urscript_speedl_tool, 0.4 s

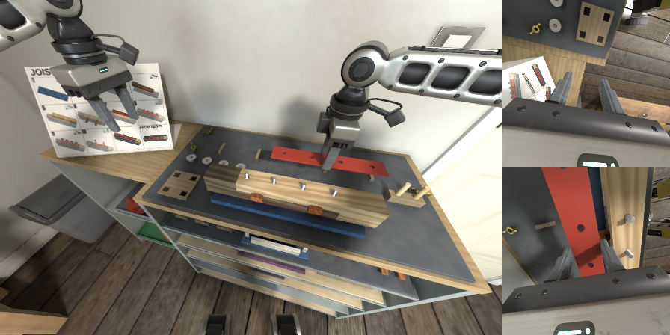R 193 286 322, 1 100 -1, -26 0 -97, 48. L -302 201 360, 0 100 0, -26 0 -97, 48. Base. Head 0 45. Camera 421, 0 71 71, 100 0 0

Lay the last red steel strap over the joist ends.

speedl(in_tool([-0.169, 0.166, -0.034, -0.02, -0.01, 0.01]), a=5) # right
rq_move(168) # right
speedl(in_tool([0.000, 0.000, 0.000, 0.00, 0.00, 0.00]), a=5) # left
rq_move(144) # left
set_base([0.000, 0.000, 0.000])
set_head([0.00, 0.00])
